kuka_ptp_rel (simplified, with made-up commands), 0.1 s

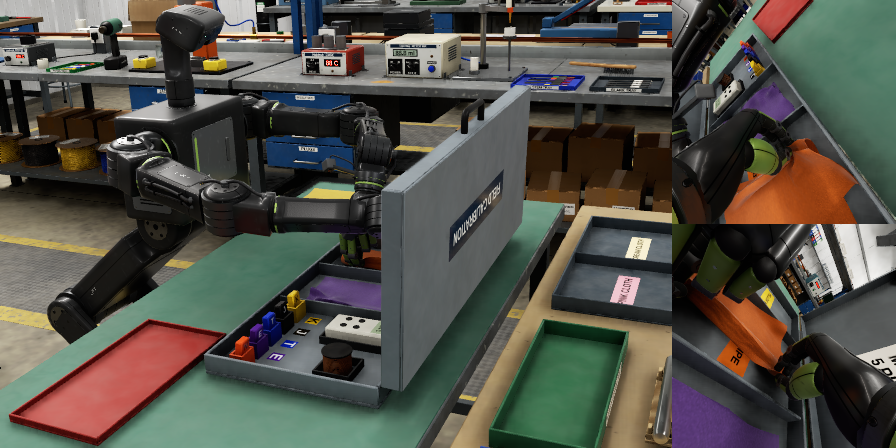R joints 83 22 -81 38 -49 62 89, 677 -104 31, 31 25 -92, 0 97 26, 1, tips 16 42 123, 23 57 125, 6 58 124, -10 42 58, -21 40 52. L joints 89 6 -87 69 101 -64 -31, 504 -104 32, 5 10 -99, 1 99 10, 0, tips 16 -46 121, 24 -58 125, 6 -55 124, -10 -43 56, -22 -42 51. Torso joints 291. Base. Camera 1183 -1525 679, -43 84 -34, 90 44 -5

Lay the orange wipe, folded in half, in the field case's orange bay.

R: PTP_REL {A1 0.06, A2 0.15, A3 -0.02, A4 0.24, A5 -0.02, A6 -0.01, A7 0.13}
R: GRIP(22.7)
R: SET_thumb({thumb_x -0.3, thumb_y -4.7, thumb_z -0.2})
R: SET_index({index_x 0.0, index_y 3.2, index_z -0.3})
R: SET_middle({middle_x 0.0, middle_y 3.2, middle_z -0.1})
R: SET_ring({ring_x 0.0, ring_y 0.3, ring_z -1.4})
R: SET_little({little_x -0.2, little_y -0.4, little_z 1.7})
